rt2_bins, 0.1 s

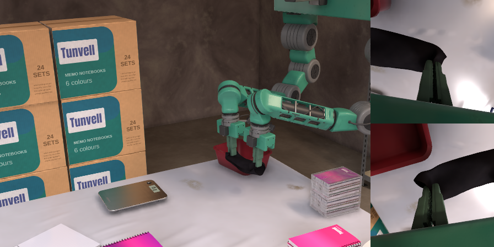R 429 -58 106, -1 7 -100, -18 98 7, 4. L 403 72 105, 2 -6 -100, -18 98 -7, 3. Base. Camera 1252 1371 790, -38 -87 -32, -91 42 -4

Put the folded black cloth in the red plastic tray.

0 120 113 130 126 128 128 240 120 113 130 129 128 128 245 128 128 128
